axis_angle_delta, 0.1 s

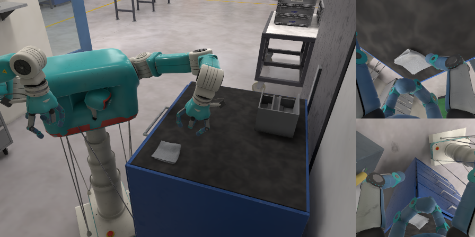R 438 -159 187, 0 -1 -100, -57 82 0, 52, tips 0 -31 123, 97 0 107, 0 34 123, 17 0 79. L 522 272 113, -21 -17 -96, 70 66 -27, 52, tips 0 30 123, 100 0 105, 0 -36 123, 18 0 80. Camera 1213 -86 673, -76 34 -55, 41 91 0

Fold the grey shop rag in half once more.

right position: 0.0 0.0 0.0; gripper: 5.2; index: 0.1 0.0 -0.1; middle: 0.0 0.0 0.0; ring: 0.0 0.0 0.0
left position: -2.1 1.5 3.2; rotation: 0.68 -0.73 0.00 8.9; gripper: 5.3; thumb: 0.0 0.0 0.0; index: 0.0 0.0 0.0; middle: 0.0 0.0 0.0; ring: 0.0 0.0 0.0
